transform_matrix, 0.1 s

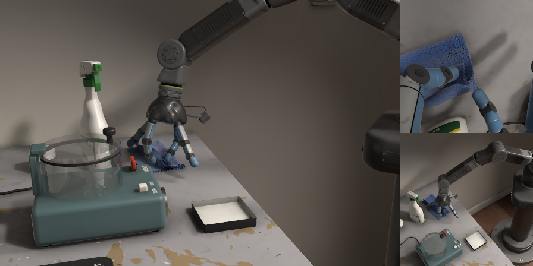R 586 320 757, 5 25 -97, 19 95 26, 31, tips 0 -24 146, 111 0 132, 0 23 146, -114 0 130. Camera -48 1204 1145, 49 -83 -29, -86 -50 -1
matrix: -0.981 0.189 0.049 0.586 0.195 0.947 0.254 0.320 0.002 0.258 -0.966 0.757; gripper: 0.031; thumb: 0.000 -0.024 0.146; index: 0.111 0.000 0.132; middle: 0.000 0.023 0.146; ring: -0.114 0.000 0.130

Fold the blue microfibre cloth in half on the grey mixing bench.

matrix: -0.981 0.189 0.049 0.590 0.196 0.947 0.254 0.333 0.001 0.259 -0.966 0.766; gripper: 0.033; thumb: 0.000 -0.025 0.147; index: 0.115 0.000 0.128; ring: -0.115 0.000 0.129
